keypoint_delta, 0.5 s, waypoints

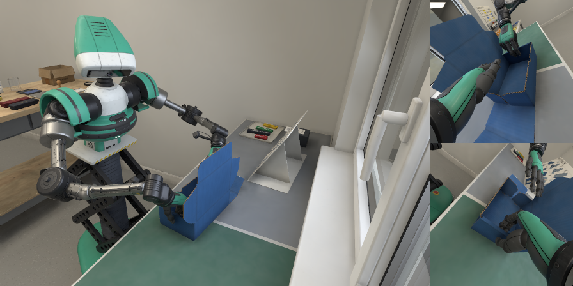R -118 652 726, 1 100 -1, 52 1 86, 12, tips 15 38 124, 23 65 124, 6 64 122, -10 43 55, -22 42 51. L 1 627 943, -10 94 -33, 2 34 94, 27, tips 54 -104 74, 26 -140 101, 4 -154 102, -17 -145 97, -40 -122 86. Base. Camera 710, 2 44 90, 100 -3 0

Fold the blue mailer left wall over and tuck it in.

R499444506475504486543494541t500476501i501519502m500519503r500498506l501498507 L512453523507503526520510515t501501500i500497496m500501500r500500500l500499500 B500500500
